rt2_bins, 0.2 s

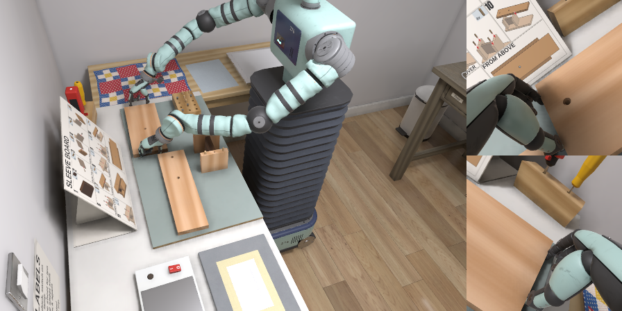R 606 -248 887, 2 24 -97, 100 -5 1, 35, tips 8 7 104, 10 74 105, 5 36 61. L 619 56 885, -1 -24 -97, -100 3 0, 36, tips 9 -6 104, 10 -73 105, 5 -36 62. Base. Camera 716 1077 1867, -28 -65 -70, -94 35 5

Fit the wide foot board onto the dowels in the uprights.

0 128 129 130 128 128 128 145 128 128 128 128 128 128 128 128 128 128 127 130 128 128 128 140 127 128 128 127 128 127 128 128 128 128 128 128
